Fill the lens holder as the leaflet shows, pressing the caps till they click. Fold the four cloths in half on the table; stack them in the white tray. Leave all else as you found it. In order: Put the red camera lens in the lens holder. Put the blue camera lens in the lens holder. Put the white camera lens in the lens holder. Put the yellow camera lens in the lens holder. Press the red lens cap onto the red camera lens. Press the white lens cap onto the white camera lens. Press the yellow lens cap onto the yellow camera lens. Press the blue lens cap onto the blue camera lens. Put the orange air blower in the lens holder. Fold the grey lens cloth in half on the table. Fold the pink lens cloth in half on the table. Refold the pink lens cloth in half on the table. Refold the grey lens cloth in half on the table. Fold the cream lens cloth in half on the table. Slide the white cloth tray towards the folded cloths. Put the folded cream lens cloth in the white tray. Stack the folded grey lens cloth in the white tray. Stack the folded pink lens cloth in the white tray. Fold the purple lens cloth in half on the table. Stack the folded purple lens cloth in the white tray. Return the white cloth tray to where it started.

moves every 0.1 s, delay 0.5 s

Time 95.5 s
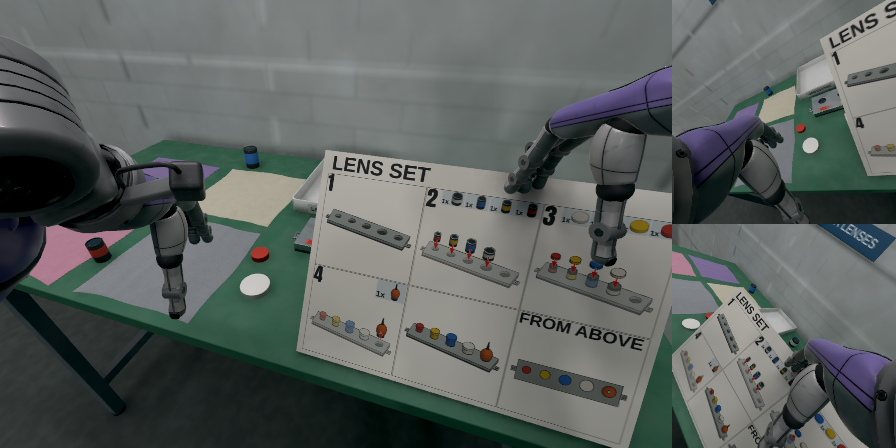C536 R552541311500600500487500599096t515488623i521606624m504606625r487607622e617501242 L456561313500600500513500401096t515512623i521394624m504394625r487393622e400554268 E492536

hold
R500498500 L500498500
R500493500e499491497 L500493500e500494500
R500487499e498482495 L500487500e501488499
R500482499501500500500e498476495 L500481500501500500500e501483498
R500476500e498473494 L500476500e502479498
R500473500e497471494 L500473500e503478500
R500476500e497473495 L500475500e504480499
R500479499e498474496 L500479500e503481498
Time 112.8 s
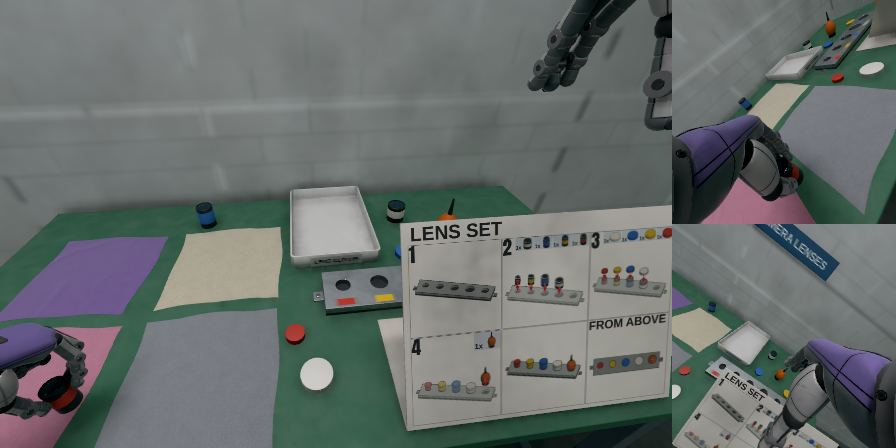C536 R551514315500600500487500599096t515488623i521606624m504606625r487607622e607485240 L406599298500600500470500404023t516473624i524436625m506435625r490458556e373529209 E492536

B505499492
B514497478
B524495461
B532494447
B538492437
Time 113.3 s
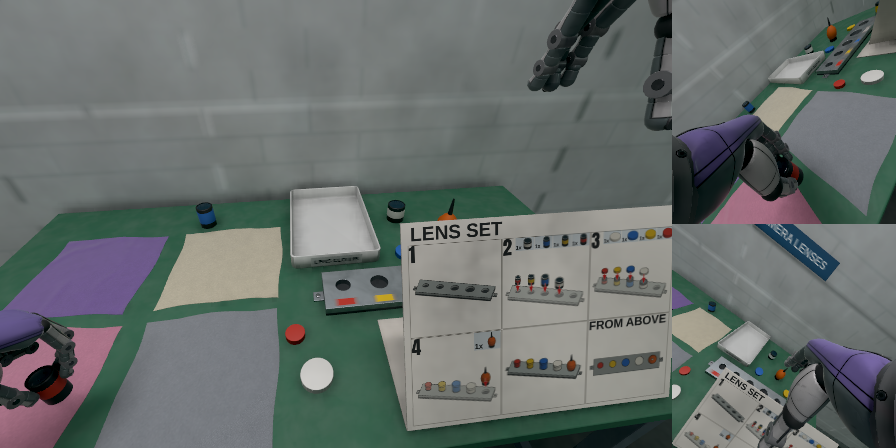C536 R551514315500600500487500599096t515488623i521606624m504606625r487607622e607485240 L406596298500600500470500404023t516473624i524437625m506435625r490457556e373527208 E492536

B542491432
B544490429
B543490431
B537492439
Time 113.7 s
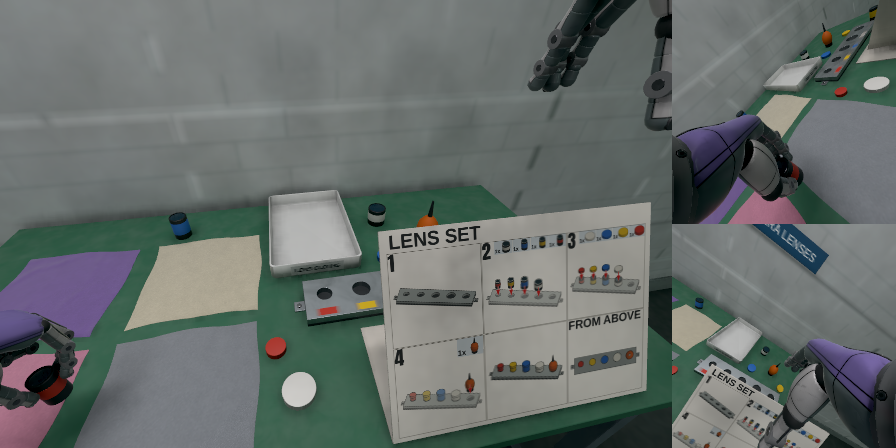C536 R551514315500600500487500599096t515488623i521606624m504606625r487607622e607485240 L406596298500600500470500404023t516473624i524437625m506435625r490457556e373527208 E492536

B531493448
B523495461
B514497477
hold
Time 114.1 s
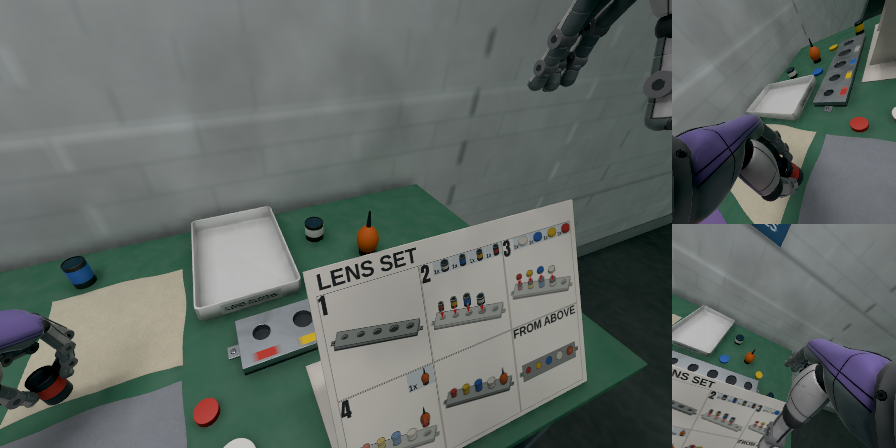C536 R551514315500600500487500599096t515488623i521606624m504606625r487607622e607485239 L406596298500600500470500404023t516473624i524437625m506435625r490457556e373527207 E492536

hold
hold
hold
hold
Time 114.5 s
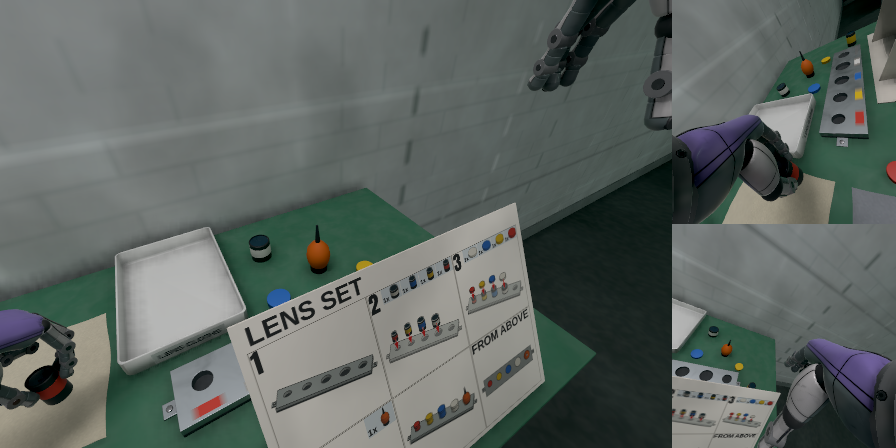C536 R551514315500600500487500599096t515488623i521606624m504606625r487607622e607485239 L406596298500600500470500404023t516473624i524437625m506435625r490457556e373527207 E492536

hold
hold
E501501
E514510
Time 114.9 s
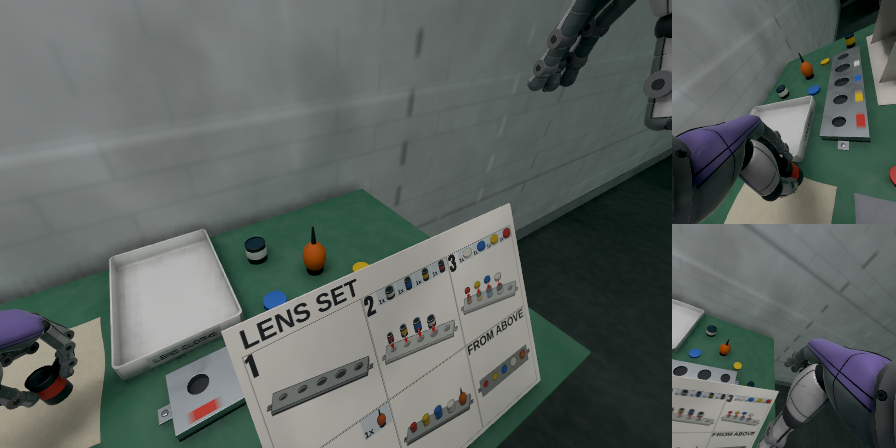C536 R551514315500600500487500599096t515488623i521606624m504606625r487607622e607485240 L406596298500600500470500404023t516473624i524437625m506435625r490457556e373527208 E492536

E539528
E565546
E575553
E562544
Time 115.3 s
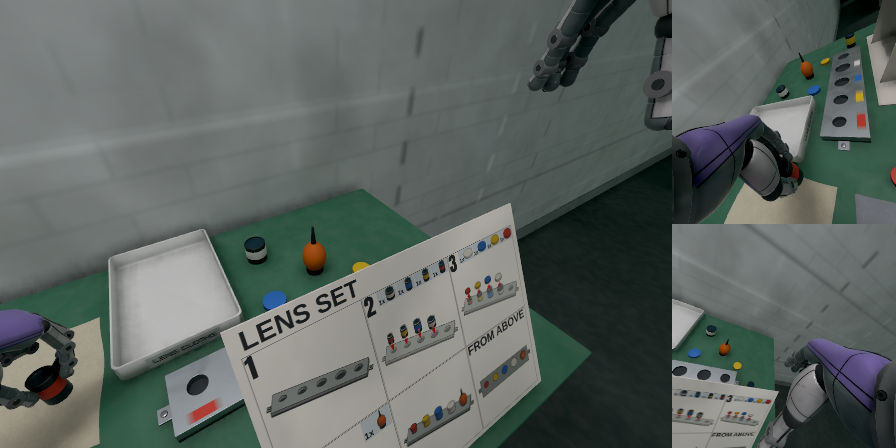C536 R551514315500600500487500599096t515488623i521606624m504606625r487607622e607485240 L406596298500600500470500404023t516473624i524437625m506435625r490457556e373527208 E492536

hold
hold
hold
hold
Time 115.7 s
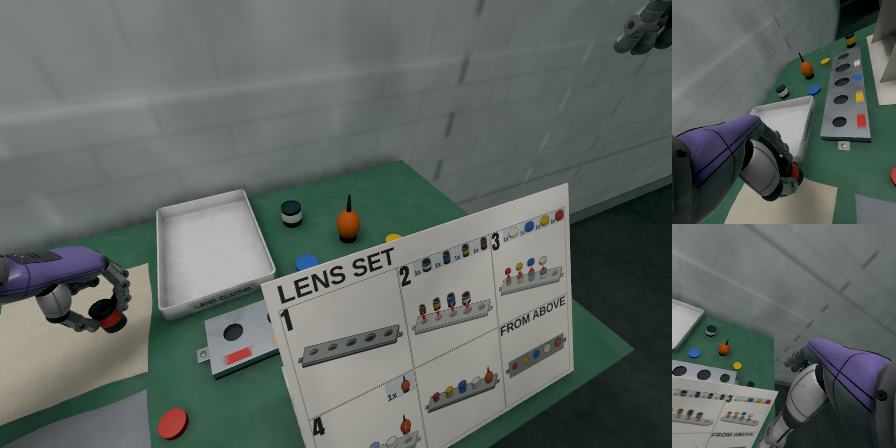C545 R569511304500600500508500600096t515488623i521606624m504606625r487607622e607481218 L423593317500600500451500413023t516473624i524437625m506435625r490457556e372524237 E505545

hold
hold
hold
L516502499500503500500
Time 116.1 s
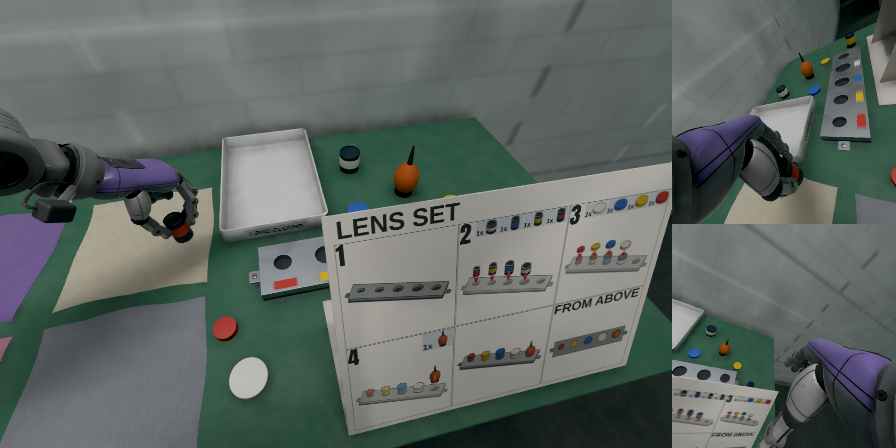C550 R578509295500600500521500598096t515488623i521606624m504606625r487607622e605479205 L436591328500600500440500420023t516473624i524437625m506435625r490457556e374522254 E512550

L533505498500506500500
L540505497500507500500
L541504496500507500500
L540504495500507500500
L540505494500508500500
L539505494500507500500
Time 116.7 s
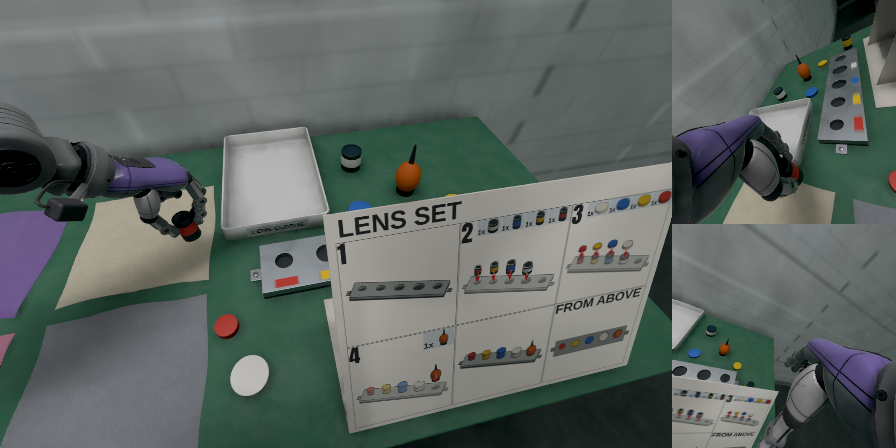C550 R578509295500600500521500598096t515488623i521606624m504606625r487607622e605479205 L442592327500600500436500423023t516473624i524437625m506435625r490457556e375528257 E512550

L539505495500507500500
L528507497500506500500
L518510498500505500500
L511511500501503500500
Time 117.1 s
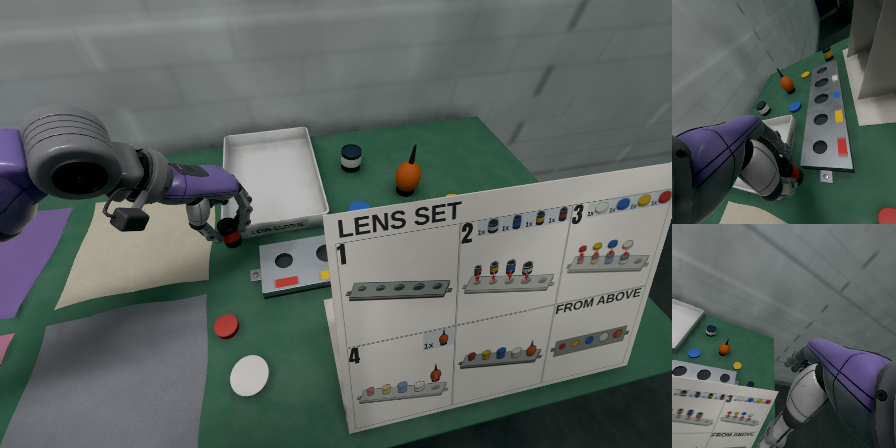C550 R578509295500600500521500598096t515488623i521606624m504606625r487607622e605479205 L459594325500600500428500430023t516473624i524437625m506435625r490457556e380545266 E512550

L510511500500503500500
L507512500
L502513500
L499509499
